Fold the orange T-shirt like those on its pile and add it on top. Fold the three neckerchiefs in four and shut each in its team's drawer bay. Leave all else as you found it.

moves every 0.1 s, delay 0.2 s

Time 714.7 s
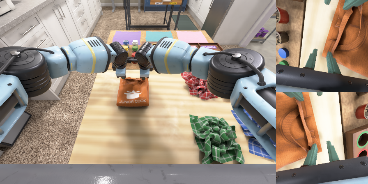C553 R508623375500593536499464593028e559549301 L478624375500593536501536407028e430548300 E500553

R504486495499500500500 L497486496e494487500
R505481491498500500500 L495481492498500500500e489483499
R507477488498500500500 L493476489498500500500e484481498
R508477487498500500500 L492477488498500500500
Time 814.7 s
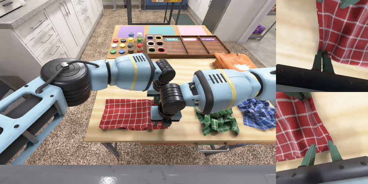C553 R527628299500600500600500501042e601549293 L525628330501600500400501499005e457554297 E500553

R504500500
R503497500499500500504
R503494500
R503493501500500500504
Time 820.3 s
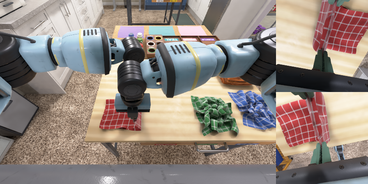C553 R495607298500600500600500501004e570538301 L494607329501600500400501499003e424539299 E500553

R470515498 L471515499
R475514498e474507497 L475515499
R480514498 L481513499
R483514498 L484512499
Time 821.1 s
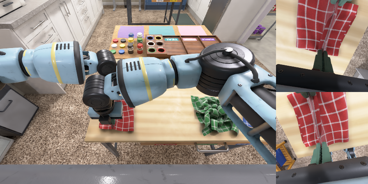C553 R471618296500600500600500501004e546547299 L471618328500600500400500499003e405544293 E500553

R494514501 L494514501
R496512500 L496512500
R498507499 L498508499
hold
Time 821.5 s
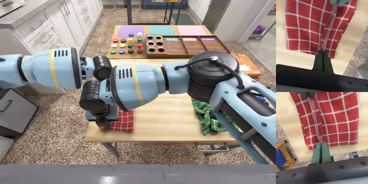C553 R468624296500600500600500501004e542551298 L468625328500600500400500499003e403547292 E500553

hold
hold
R497499500500500500514 L497498501500499500515
R495498500500500500520 L495497501500500500521
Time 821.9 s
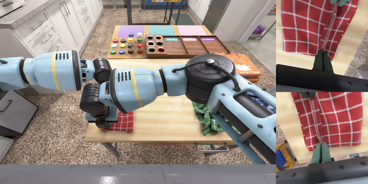C553 R467625296500600500600500501004e542551298 L467626328500600500400500499003e403547292 E500553

R495496500 L495496500500500500500
R497495500 L497495499
R500491500 L499491499
R502487500 L501489498
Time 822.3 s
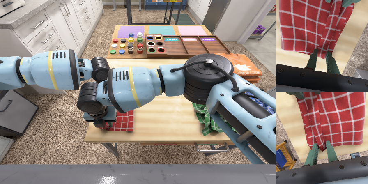C553 R466624296500600500600500501024e541551298 L466624328500600500400500498024e401546291 E500553

R504487501 L504489499
R506490501500500500494e505490503 L507490500500500500494
R511496501 L512494501e510495505
R515501501500500500495 L516499500500500501491
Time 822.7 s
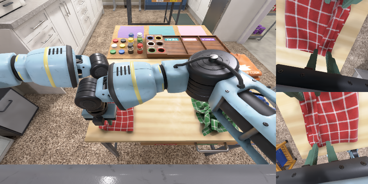C553 R467618296500600500600500501018e543547298 L467619327500600500400500498021e401544292 E500553

R519504501 L520502499
R521506501500500501496 L522506497499500501496
R517506502 L519507499
R512508501 L514508499
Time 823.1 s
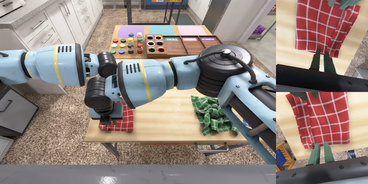C553 R475620297499600500600501501007e550547300 L475620327499600500400499498006e409544295 E500553

R507512500 L507512500
R504515501 L502516500
R502516501 L500518500
R500514501500500500510 L500515500500500500510
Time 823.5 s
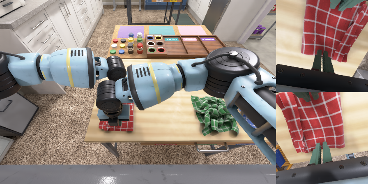C553 R479625297499600500600501501007e554549301 L479625327499600499400499498006e413548296 E500553

R499508501 L499509500
R498502500500500500520 L498503500501500500514
R497502500 L496503500
R496502500499500500530 L495503500500500501511e498497500
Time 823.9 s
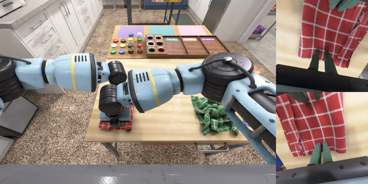C553 R479628298499600500600501501007e553552300 L479629327499600500400499498021e413550296 E500553

R494502499 L494504500499500501500
R493502499500500501538 L494504499499500500510
R493502500 L491504500
R493501500500500500520 L491504500500500501510
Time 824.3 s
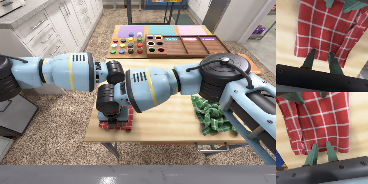C553 R476628298498600500600502501039e551552300 L477628327499600500400499498046e411548296 E500553

R492501500 L490503500
R490501500500500500510 L490503500500500501511
R490501500e490498498 L489503500
R491501500500500500510 L491503499500500501510
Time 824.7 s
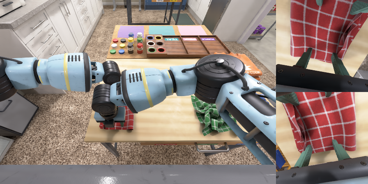C553 R472628298499600500600501501069e548552299 L473628327499600500400499498066e408548295 E500553

R491501500 L491503499
R492501500500500501511 L492503499499500501510
R493501500500500501500 L492502499
R495502500500500500510 L495502499500500501510
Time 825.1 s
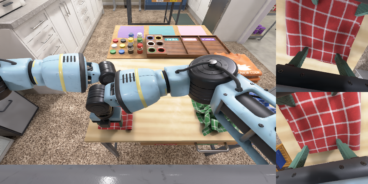C553 R469628298499600500600501501085e544552299 L470628327499600500400499498082e406548294 E500553

R496502499 L496502499
R498500499 L497501499
R498493500 L497494500499500500500
R498483500500500500500 L498486500
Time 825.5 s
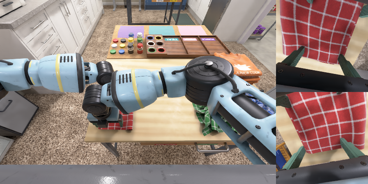C553 R467628297499600500600501502100e542553298 L469628326499600500400499498096e404548293 E500553

R499474501 L499474501500500499500
R500471501500500499500 L499470501e494482498
R501480501 L499480500
L499493500
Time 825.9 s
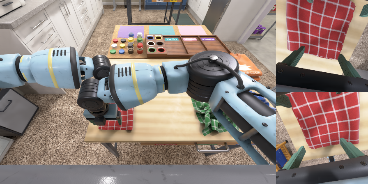C553 R467618297500600500600500502100e543547298 L468618327500600500400500498096e402543292 E500553

R500500501
hold
R502499499500499500493 L500500500500499500494
R512495497500493500500e512493503 L501496498500494500500
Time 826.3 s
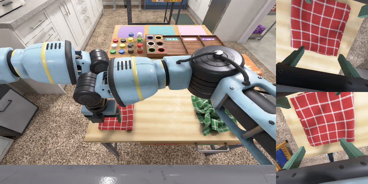C553 R467616298500600500600500502100e543546298 L468616326500600500400500498096e402541292 E500553

R523491496500486500487e523489505 L501491496500488500490
R529489496500483500500e528489506 L501489495500485500500
R529489496500483500494e529491505 L501489494500485500494
R529490496499483500500e528492503 L501490493500485500500
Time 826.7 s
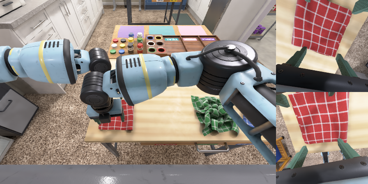C553 R475613296500600500598500519086e551542300 L468613325500600500401500483084e401540291 E500553

R527489497499483500493 L501490493500485500494
R525491497500483499500 L501492492500485500500
R524493498500484499493 L502492490500485500494
R523494498500483500500 L502493490500484500500
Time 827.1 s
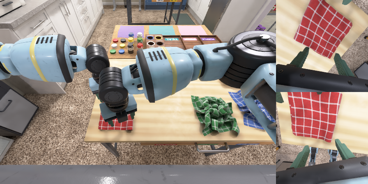C553 R486609295500600500591500541074e561540301 L468610322500600500407500464072e400538291 E500553

R522495498500483500494 L502495490500485500494
R521497498500483500500 L503497490500485500500
R520498498500483499496 L503498489499485500496e501495500
R518500498500484499500 L503499488499484500500
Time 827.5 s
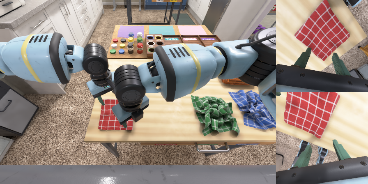C553 R497606294500600501576500566061e573538301 L469607317500600501420500440060e399537290 E500553

R517501499499483500497 L503499488500482500497
R516502500499483500500 L505500487500481500500
R516501500500483500497e515496496 L508500486500481500497
R517500499500483500500 L510500483500481500500
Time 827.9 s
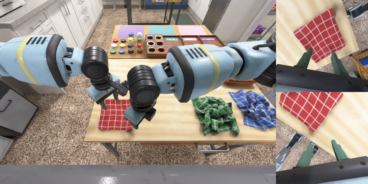C553 R505606294500600500556500583054e581538300 L471606312500600500439500421053e399536290 E500553

R517499499500483500496 L511501481500481500496
R516500498500484499500 L511502481499481500500
R514499498500484499497 L511500481500481500497
R513500498500483500500 L512500480500481500500
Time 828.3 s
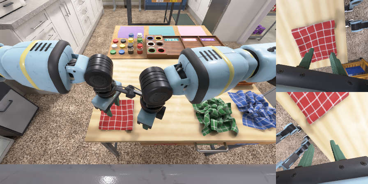C553 R512607293500600500533500594047e588537298 L476608305500600500464500407046e401536292 E500553

R512500499500483500497 L513500479500481500497e511498505
R510500500500483500500 L513500478500481500500e511497505
R509500501500484500500 L511500479500483500500e511499505
R505500501500490500500e505497498 L507500487499489500500e507500503
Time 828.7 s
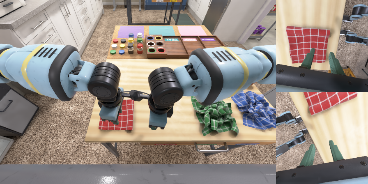C553 R517607293500600500511500599041e592537297 L481607296500600501488501401040e405536293 E500553

hold
hold
hold
hold
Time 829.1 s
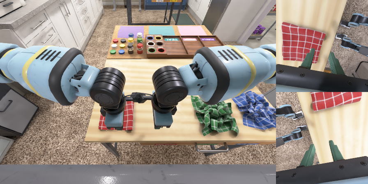C553 R519607293500600500498500600041e594536296 L483607292500600500502500400040e408535294 E500553

B500498500
B500495500
B500492500
B500488500
B500485500
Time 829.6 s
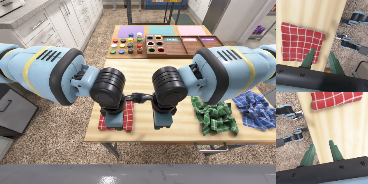C553 R519607293500600500499500600041e595536296 L483607292500600500502500400040e409536294 E500553

B499482500
B499478501
B500475501
B500473500
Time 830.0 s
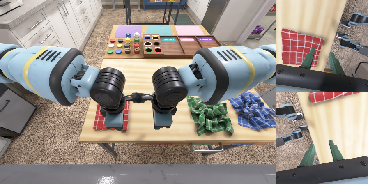C553 R519607293500600500499500600041e594536296 L483607292500600500502500400040e408535294 E500553

B500471500
B500469501
B499467501
B499465500
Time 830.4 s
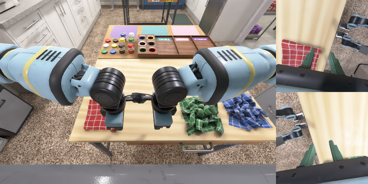C553 R519607293500600500499500600041e596536296 L483607292500600500502500400040e410536294 E500553

B499464500
B500463501
B500462501
B500461500
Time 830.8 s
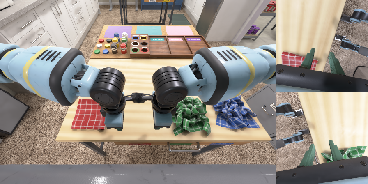C553 R519607293500600500499500600041e596536296 L483607292500600500502500400040e410536294 E500553

B499461500
B499461501
B499462501
B500464501
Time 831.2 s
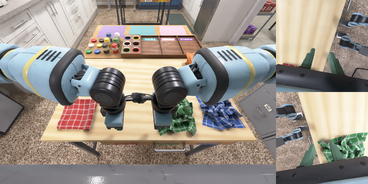C553 R519607293500600500499500600041e596536296 L483607292500600500502500400040e410535294 E500553

B500465500
B500466500
B499468500
B499470501
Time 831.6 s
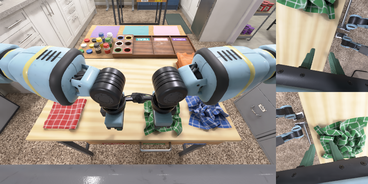C553 R519607293500600500499500600041e596536296 L483607292500600500502500400040e410535294 E500553

B500472501
B500475500
B500478500
B500480500
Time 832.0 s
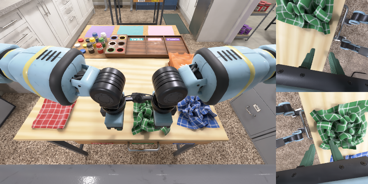C553 R519607293500600500499500600041e596536296 L483607292500600500502500400040e409536294 E500553

B500483500
B499487500
B500491501
B500494501
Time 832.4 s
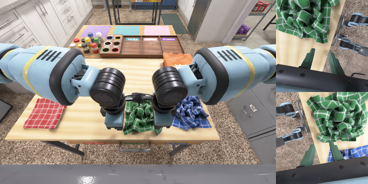C553 R519607293500600500499500600041e595536296 L483607292500600500502500400040e408536294 E500553

hold
hold
hold
hold
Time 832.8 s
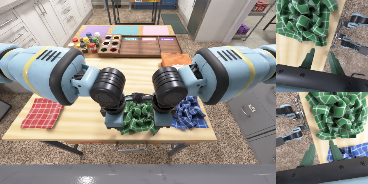C553 R519607293500600500499500600041e594536296 L483607292500600500502500400040e408535294 E500553

hold
R502512495501500500500 L501514496501500500500
R503524489502500500503 L502527492502501500503
R503526489502500500500 L502529492502501500500
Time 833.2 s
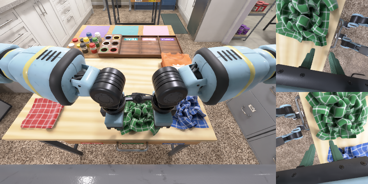C553 R519607293500600501499499600041e594537296 L483608292500600500502500400040e408537295 E500553

R502524492502501500495 L502524494503501500494
R501521496 L501520496
R499519498 L500517499
R499517500 L500515501
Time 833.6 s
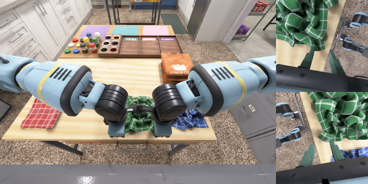C553 R520619288500600503500497600039e594544296 L484620289500600504500504400038e411544296 E500553

R500516501 L501514501
R500513501e498505500 L501512500e503505501
R500512500e498504501 L500511500e502503500
R500509500 L500508500
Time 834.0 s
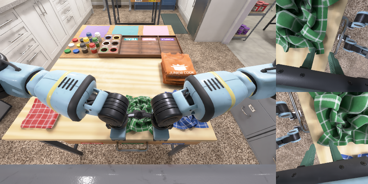C553 R520626289500600503500497600039e593548296 L484626289500600504500504400038e412547296 E500553

R501506500501500500497 L500505499500500500497
R501503500 L500502500
R501502500500500500494 L500502500501500500496
R500502500500500500500
